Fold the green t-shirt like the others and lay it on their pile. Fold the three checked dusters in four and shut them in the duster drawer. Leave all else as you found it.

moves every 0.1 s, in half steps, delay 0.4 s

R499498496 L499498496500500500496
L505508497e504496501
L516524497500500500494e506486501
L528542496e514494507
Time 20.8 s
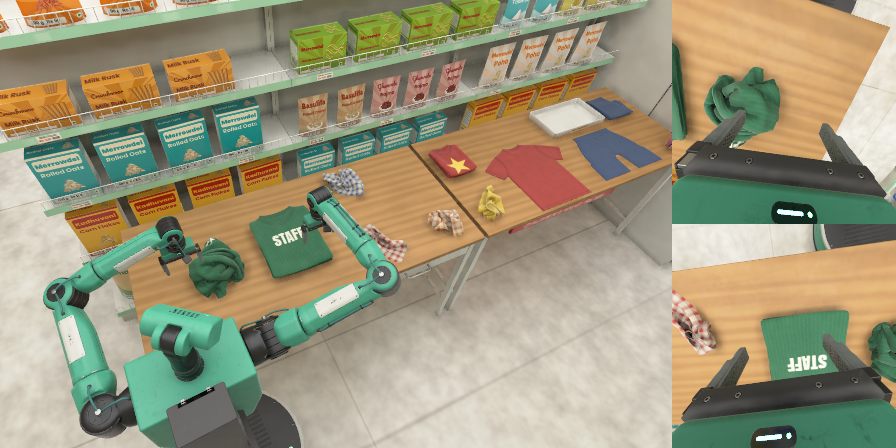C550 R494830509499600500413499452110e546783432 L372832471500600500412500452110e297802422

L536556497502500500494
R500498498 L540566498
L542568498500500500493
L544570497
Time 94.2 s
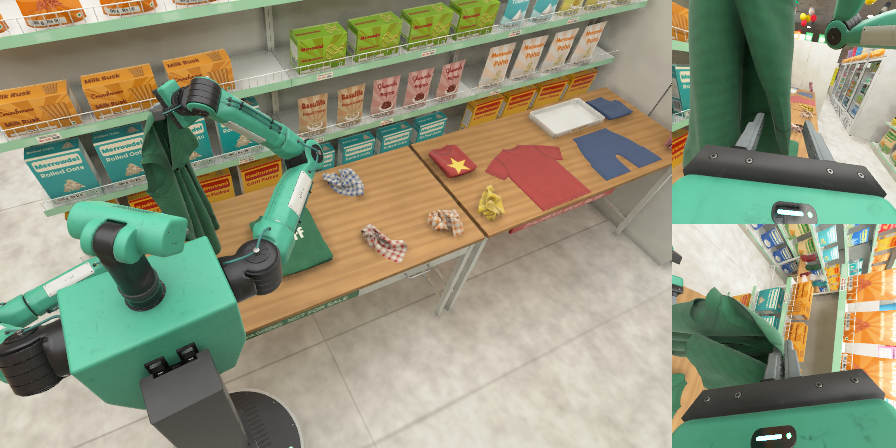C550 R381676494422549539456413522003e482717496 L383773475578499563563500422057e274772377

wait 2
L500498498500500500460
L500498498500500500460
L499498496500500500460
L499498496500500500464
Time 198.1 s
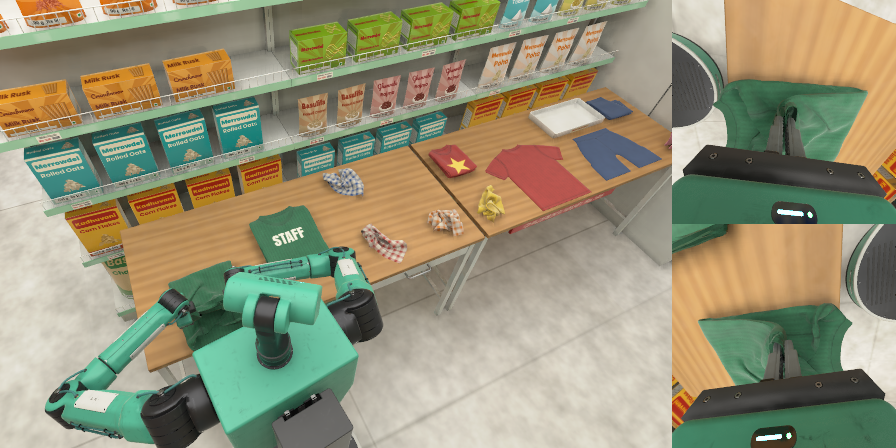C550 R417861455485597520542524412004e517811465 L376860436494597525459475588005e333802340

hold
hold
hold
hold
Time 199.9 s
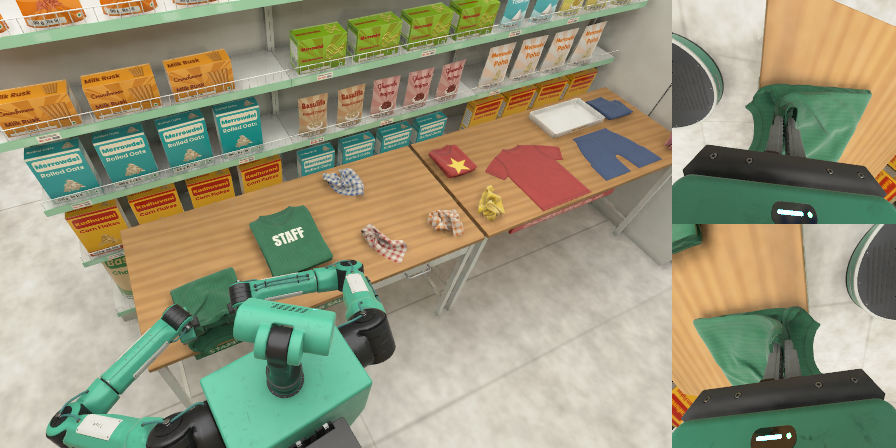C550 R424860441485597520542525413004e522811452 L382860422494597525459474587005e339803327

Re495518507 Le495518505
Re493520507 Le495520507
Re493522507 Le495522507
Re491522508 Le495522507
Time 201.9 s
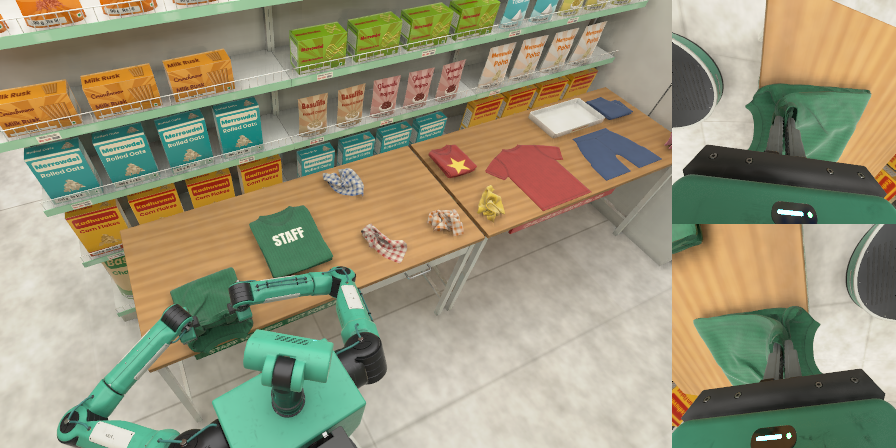C550 R424860441485597520542525413004e515834459 L382859422494596526459474587005e334825333

R502500498e495510503 Le499512506
Re496508501
hold
Re498502500 Le501504504
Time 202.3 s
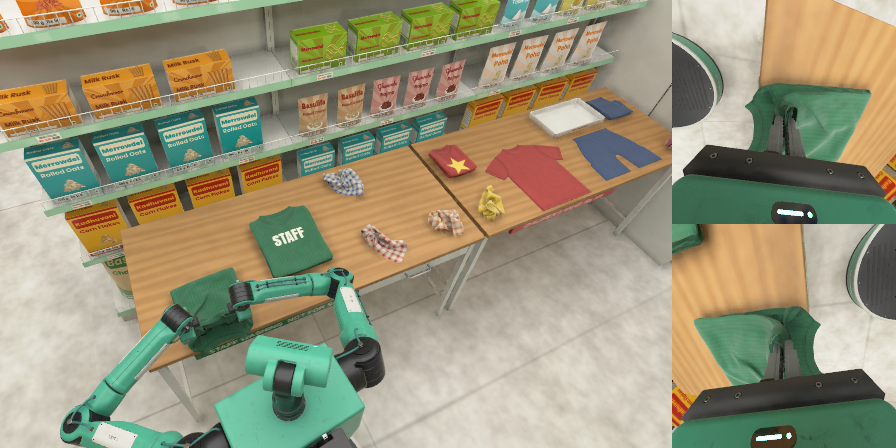C550 R424860441485597520542525413004e514838461 L382859422494596526459474587005e333829334

hold
hold
hold
hold
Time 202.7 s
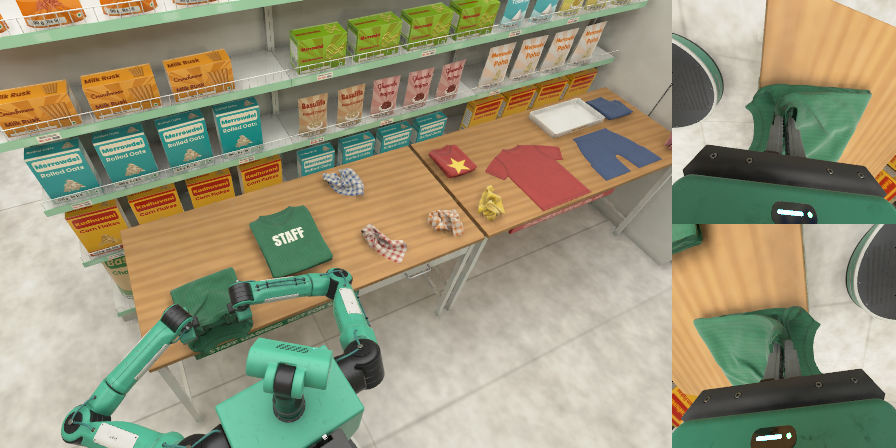C550 R424860441485597520542525413004e513839461 L382859422494597525459474587005e333831335

R503508495504500501500e507498503 L504508497504500501500
R505516493507500505500e513492505 L503516495509500504500
R507524493511500506500e518490509 L503526493511500506500
R507532493514500507500e519500504 L504534491513500505500
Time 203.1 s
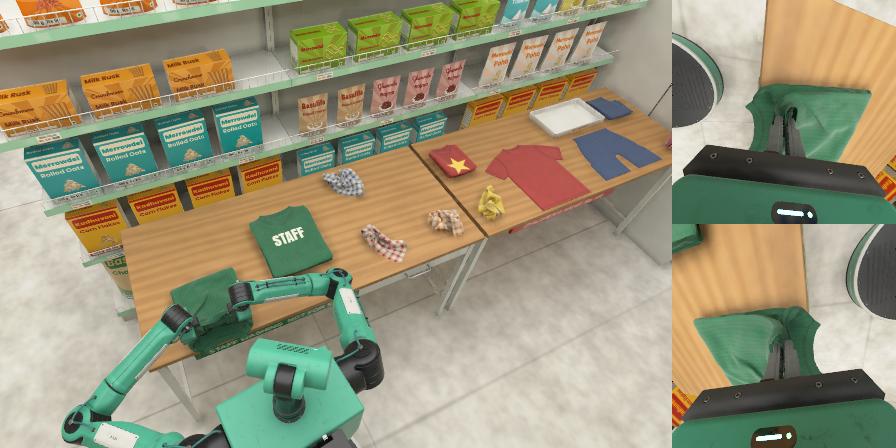C550 R424860441485597520542525413004e513839461 L382859422494597525459474587005e333831335

R507536493514498509500 L506536491516500507500
R506536491514498509500 L506534491518500507500
R506536491516500507500 L506534489516502507500
R507534493516500507500 L506534489516502507500
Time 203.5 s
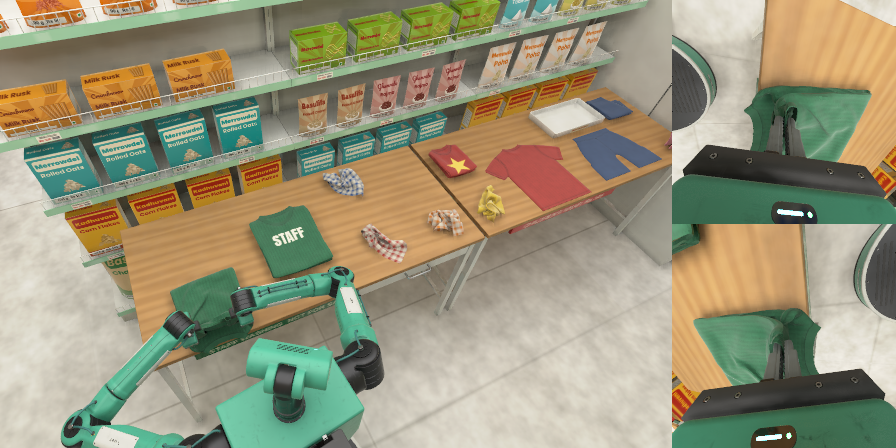C550 R424864440482595526541532414004e515838462 L382864421491595531459468586005e333833332

R507530493514500507500 L504532489516500507500
R507528495512500508500 L506528491513500505500
R505520497509500506500 L507520493509500504500
R505514497 L503512495507500503500
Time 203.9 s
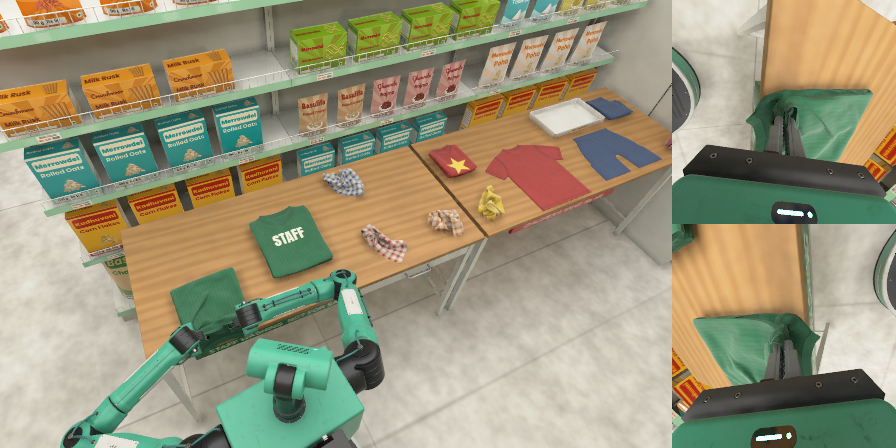C550 R425872438476590537539543419004e518841461 L383872419487590542462456581005e333838325

R504508497502500502500 L502506498
R502502498
hold
hold
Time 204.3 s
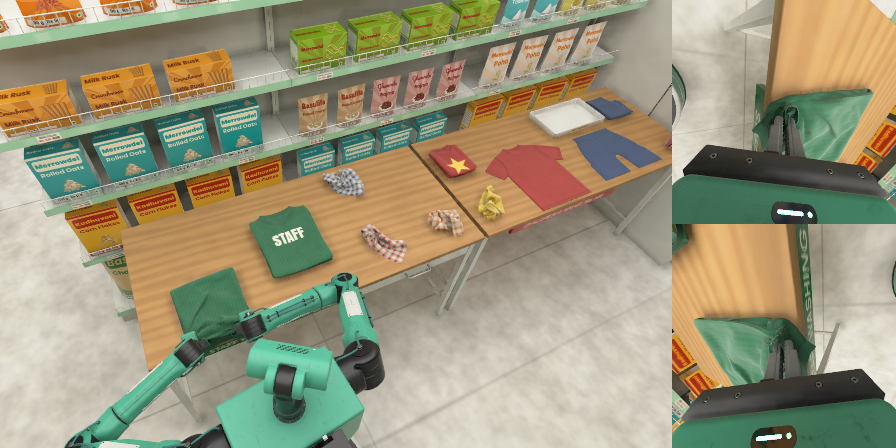C550 R426878437472586543537551423004e520845460 L384877417484585550464448577005e334842320

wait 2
R501496496505500503514 L504498499503500504514
R503492493507500505524 L505498497505500505523
R504492489 L508496490505500503500
R507492486502500502504 L507494484
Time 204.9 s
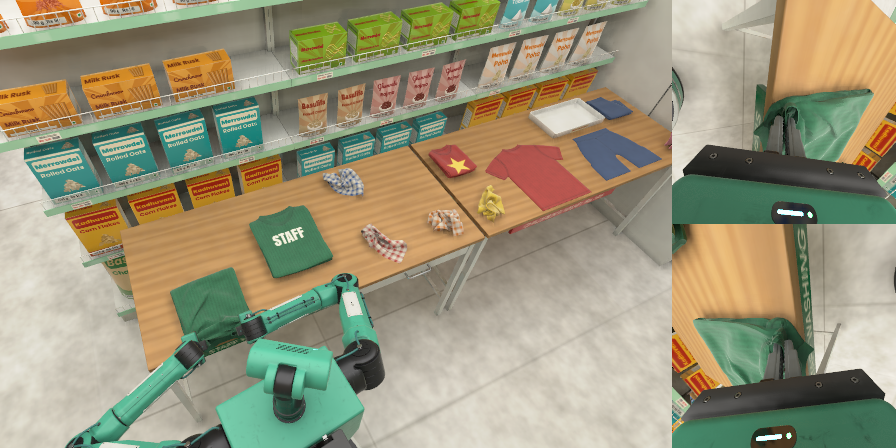C550 R426879437472585544537552423004e521845460 L384878417484585551464447577005e334842319

R512488477 L512488477
R516480470500500500510 L516480470500500500513e495490493
R515470473 L513472471
R512462479500500500515 L508466478500500500515
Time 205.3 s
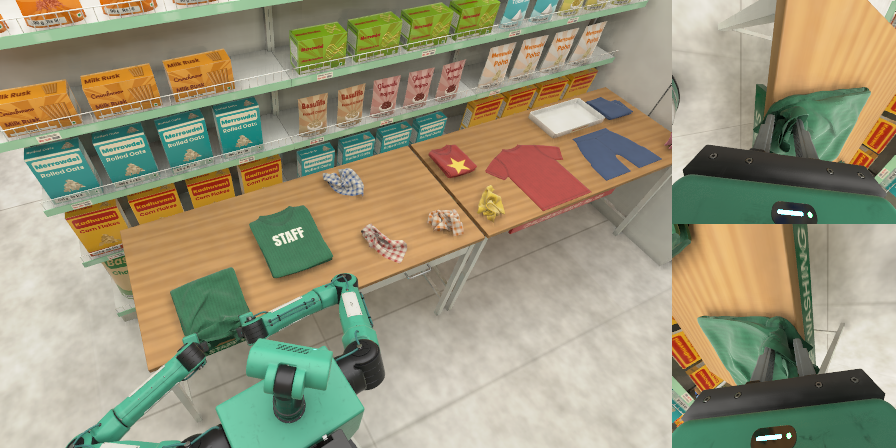C550 R426878436470583546536555424028e520845460 L385878416482583553465445575028e334843318

R510460488e487480509 L504458487
R509462494e489466515 L503458493
R505474497e494472511 L502472498
hold
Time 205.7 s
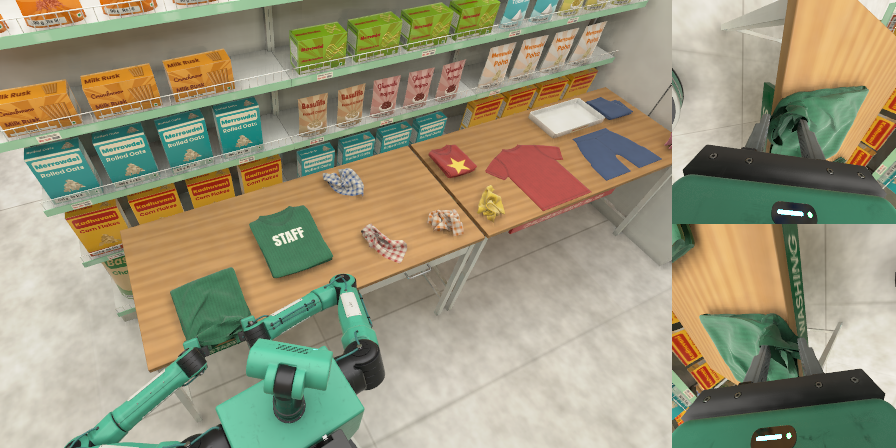C550 R429874431469583547536555425041e518846459 L387874411482583553465444575041e333841316

hold
hold
hold
hold
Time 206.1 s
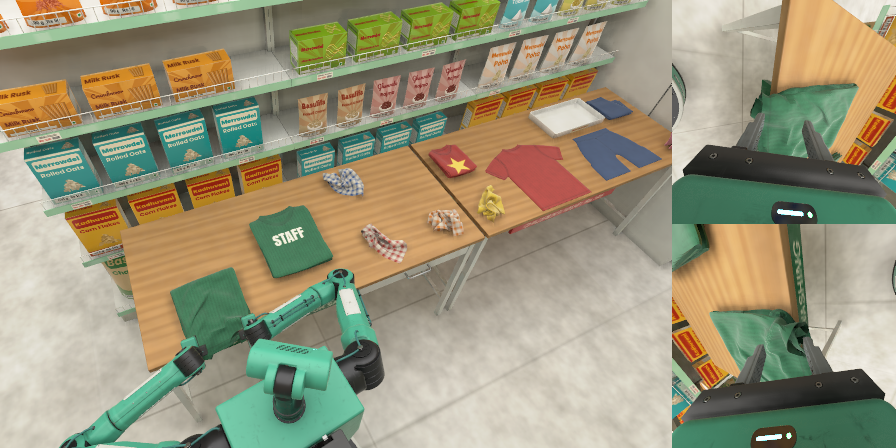C550 R430866429470583547536555425056e516840461 L388866409482583553465444575056e332838317

hold
hold
hold
hold
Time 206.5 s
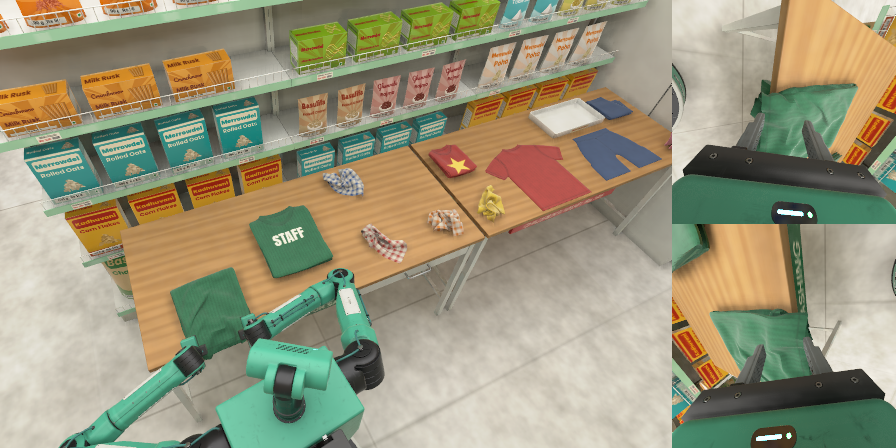C550 R430866429470583547536555425056e516840461 L387866409482583553465445575056e332838317

hold
R501508496500500500506 L507504496500500500505
R498516492500498500500 L514512497500500500506
R496526491500498502500 L516522499
R494532489498498502505 L516530499502502498505
R494534491498498502500 L516534499
R494536491498498502503 L515534501502502498503
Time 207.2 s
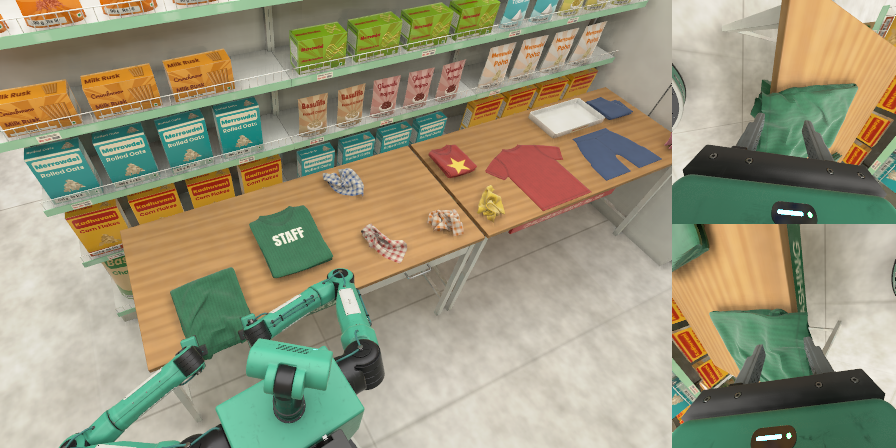C550 R430867429470583547536555425062e516841461 L388867409482583553465445575056e332838317

R497536495 L511536504502502498500e505512497
R498538498 L505534505
R497534507500500502500 L502532508
R495530515 L498532513
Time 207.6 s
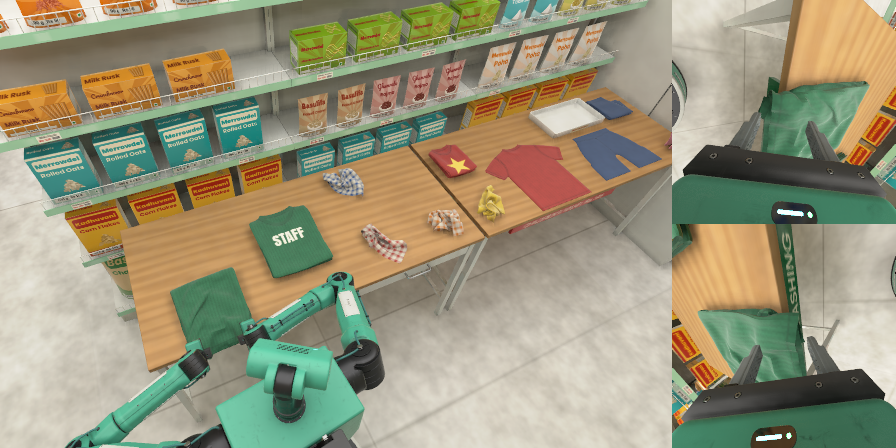C550 R429874427468583546536555425067e516844460 L391873409484583554465444575067e334843317

R495526517 L495526515
R493522518 L493520516
R495514513 L494514511
R498508509 L497510507
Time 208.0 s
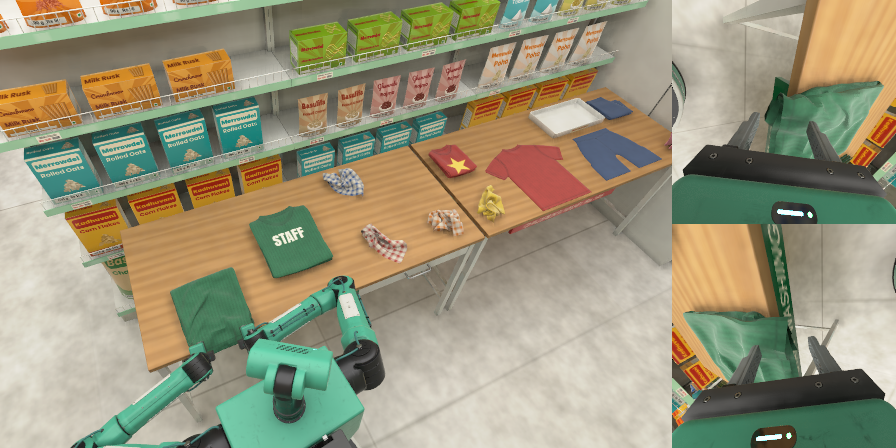C550 R428882427467583545536555425070e518848458 L392881410485583554465444575070e335846316

R501504504 L498504502
hold
hold
hold
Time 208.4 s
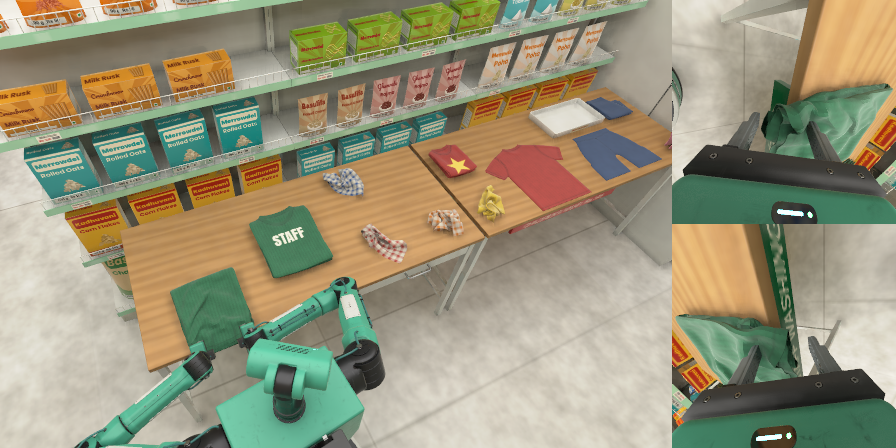C550 R426887430467583545536555425070e520849458 L391886413485583554465444575070e336847316

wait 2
R500494502500498500492 L499498506500502500492
R499490506498498500484 L496498513500502498484
R497490507 L496496513
R497492505496500499492 L499494506498500498490
R497492505495500497500 L499494506495500497490
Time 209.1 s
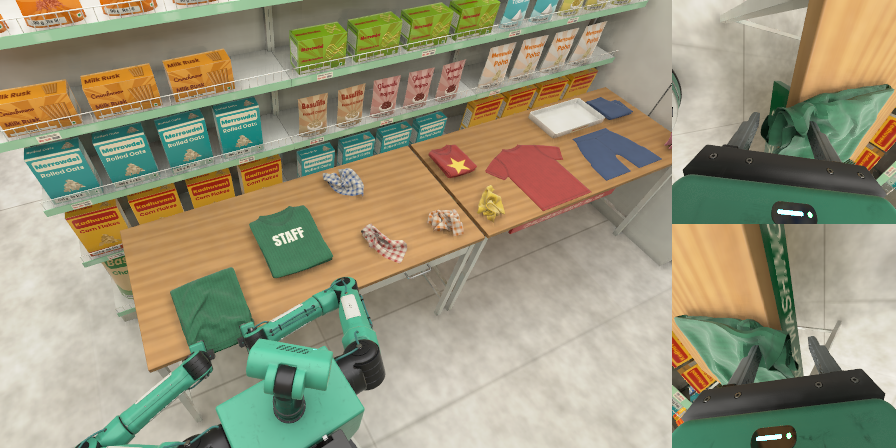C550 R426888431467583545536555425070e521849458 L390887414485583554465444575070e336848316

R499494504495500497490 L499496506493500497491
R499494504493500497490 L499494506491500496500
R499494506489500496494 L499496504487500495494e496486521
R499494506486500493500 L499496506484500493500
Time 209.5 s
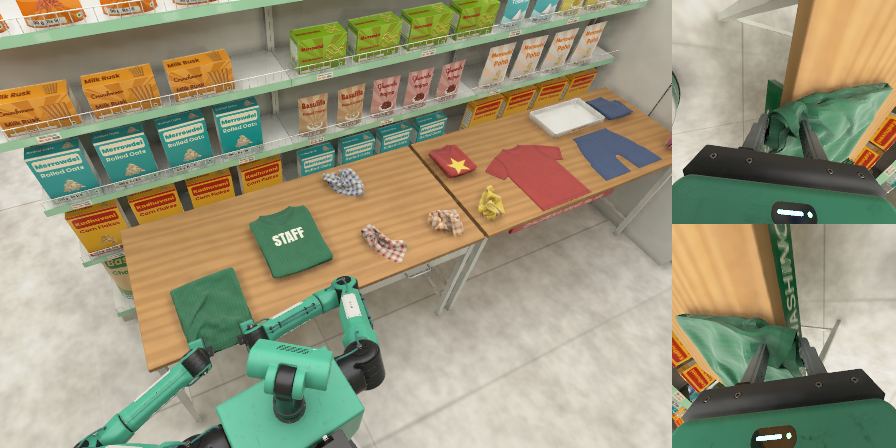C550 R425886432467584543537554424046e521848458 L389886417486583554465445576045e336847317

R499492504484500491494 L499494506484500493493
R499492504484500491500 L499494504482500491500
R499494504484500493494e499488506 L499496504482500491493
R498496502487500495500 L499496506486500493500
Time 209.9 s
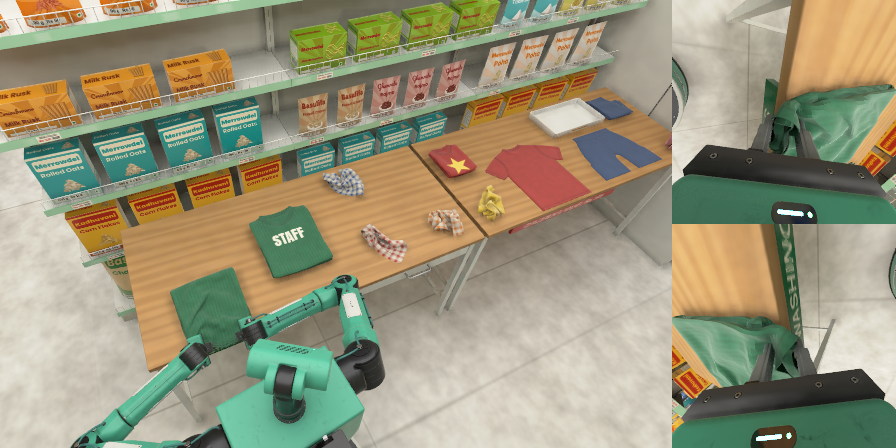C550 R425885434469587539538549421030e521847459 L389884418489587549463451579031e335845320

R499496504489500496493 L498496509491500496490
R499496504 L498498509496500499490
R499498506498500500494 L499502504498500500494
R499498504500500500494 L499500504500500500494
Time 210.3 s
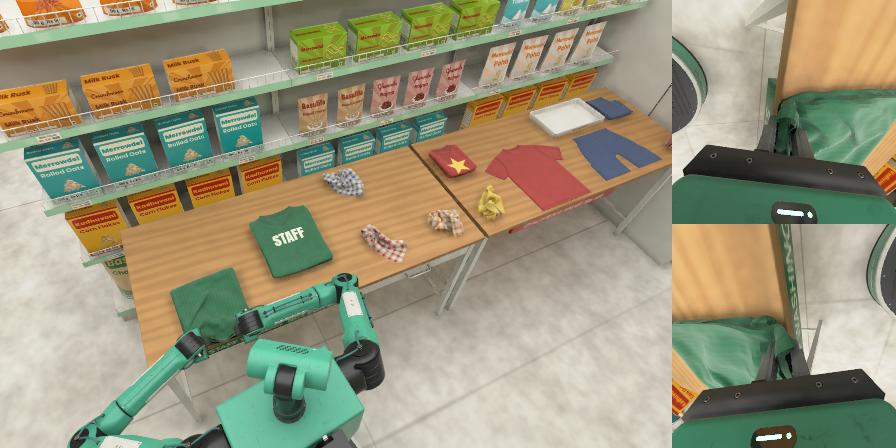C550 R424884435475593528541536416018e520844460 L388883419494592538461463584020e335843325

R498498502 L501502504500500500495
L500502502498498500495
R500500502 L500502500498498500495
hold
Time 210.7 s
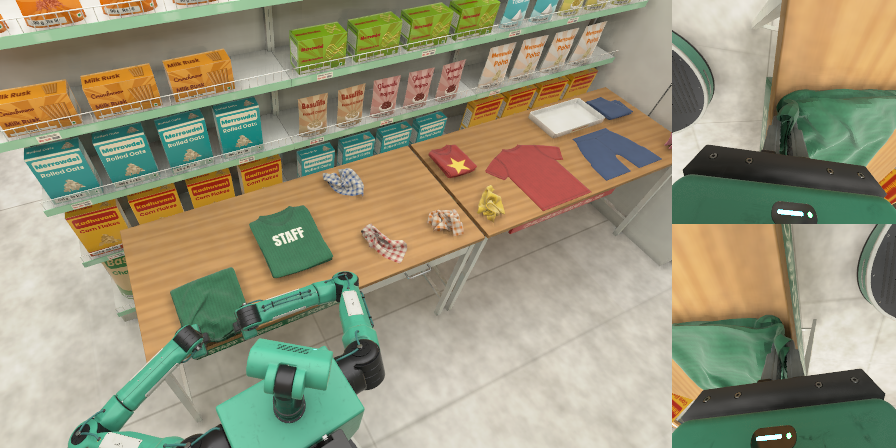C550 R423883436476594523541532415008e520844461 L387882421496594534461467586010e335842328

hold
hold
hold
hold
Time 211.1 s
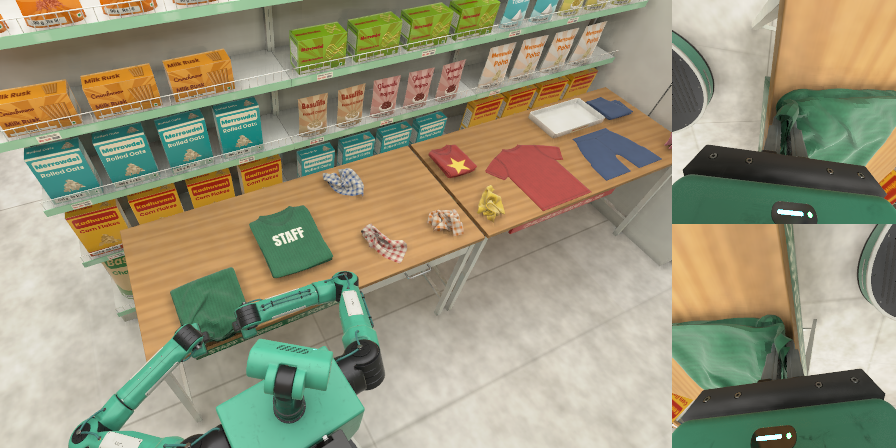C550 R423883436476594523541531415008e520843461 L387882421496594533460468586009e336842328

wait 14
R500498500
R500490500502500502500 L502492498502500502500
R502478500507502503500 L501480496504500501500
R502462500509502502500 L501466494509500502500
R500452502511500504500 L499456496511500504500
R500448502509500504500 L500448498509500504500e490478502
R501450504507502503500 L502448500507500505500e491476508
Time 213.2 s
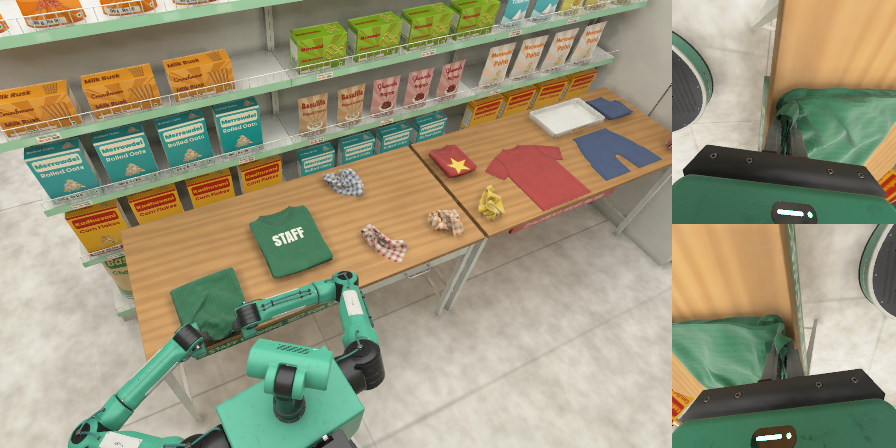C550 R423881437476594525541533415008e520843461 L387881421495594535460466585009e335842328

R499452504507500503500 L500450502505500503500
R497452505 L499450504504500501500
R498452509504500501500 L498450509504500501500
R499452515 L496450511505500503500
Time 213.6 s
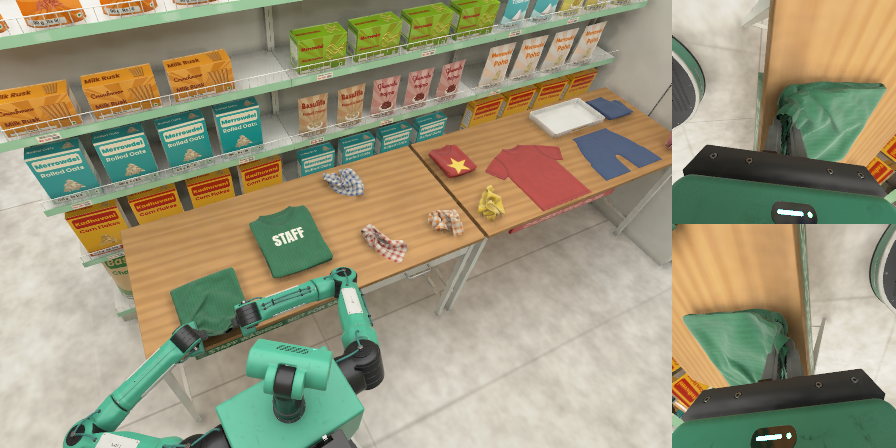C550 R423872437474591531539540417008e518839462 L387871421493591541461460583008e334839327

R497452517502500502500 L496454511
R495452517505500503500 L495454513504500501500
R495458515 L495460513
R494466511 L495464513503500504500
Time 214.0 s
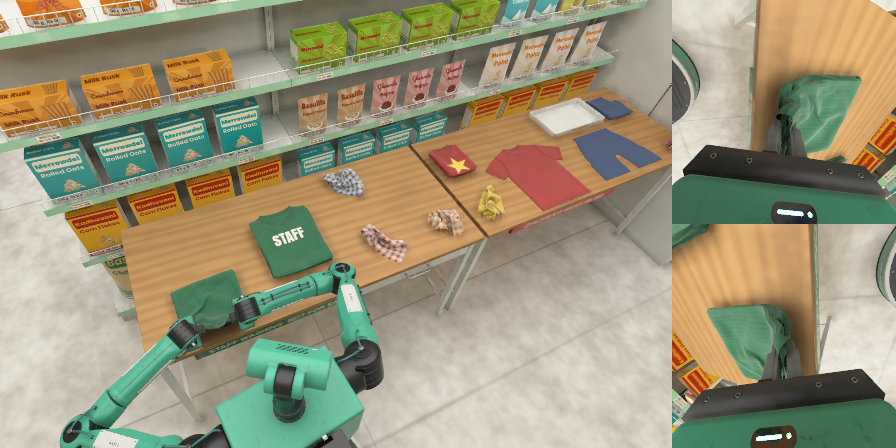C550 R422862439472590534539543419008e516834464 L386861422492590543462457582008e333835329

R496474509502500502500 L494474511503500504500
R499482504 L497482507
R500490502 L500488502
L502494500
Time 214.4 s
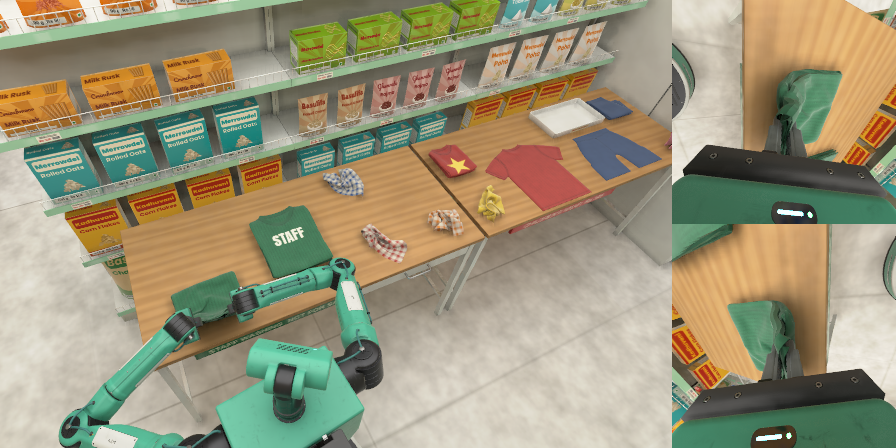C550 R421852443471589536539545420008e515829465 L385852425491589545462455581008e332831332

hold
hold
hold
hold
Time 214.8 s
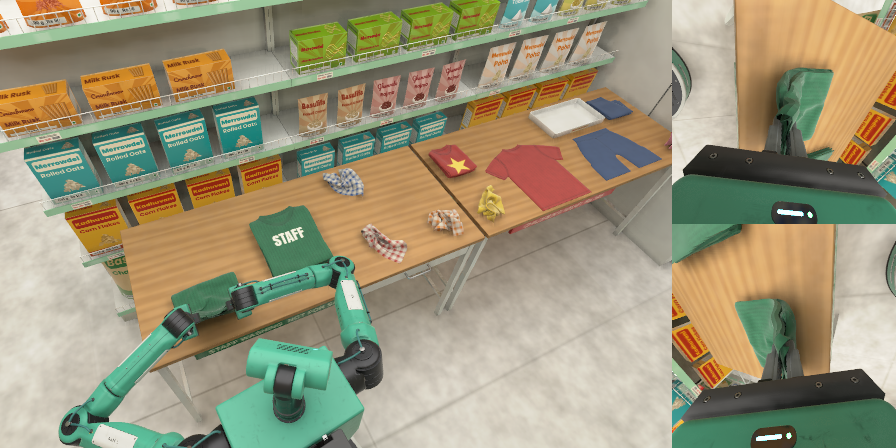C550 R420849444471588537538546420008e514827466 L384849427490588546463454580008e332829334

hold
Le498494498
R502490498e500486500 L502490500e498486498
R502474498e500472500 L502474500e500474500
R502458500e500458500 L502458500e500462500
R504448497e498452500 L502446498e500454502
R504440497e496450501 L502440498e499452504
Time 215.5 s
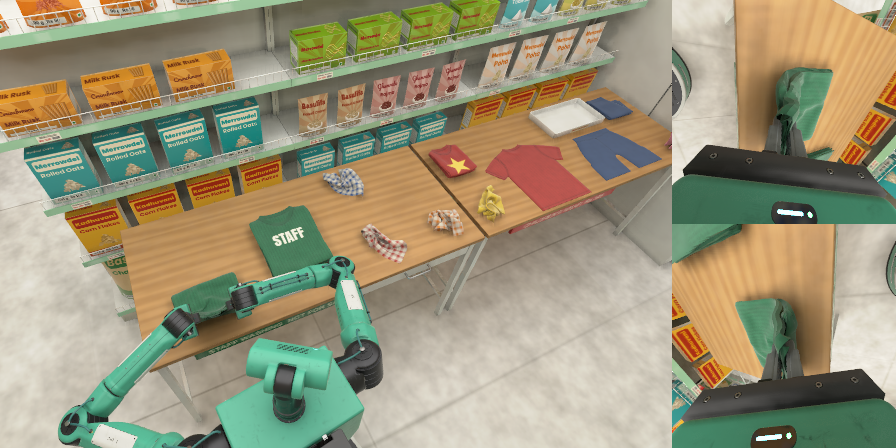C550 R420849444471588537538546420008e514827466 L384849427490588546463454580008e332829334

R502448498e496456501 L502448498e501458504
R502460500e500462500 L502458500e500462502
R502464500e500466500 L502464500e500464500
R502464500e500466498 L502464500e500466500
